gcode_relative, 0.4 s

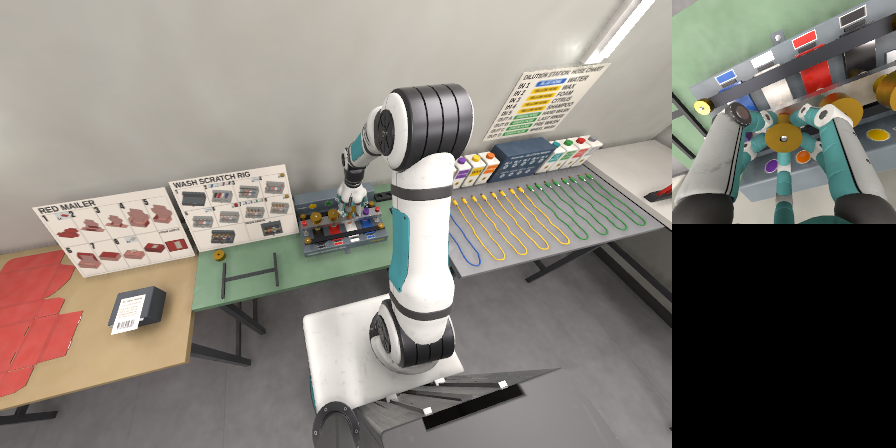R 550 -29 136, 0 1 -100, 98 22 0, 36, tips 0 -26 145, 24 -8 145, 15 21 146, -15 22 146, -26 -9 146. Base. Head -14 54. Camera 13 169 837, 56 -14 -81, -25 -97 0

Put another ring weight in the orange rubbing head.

G91 G1 X-0.2 Y-0.1 Z-4.2 A0.0 B0.0 C0.0 S21.1
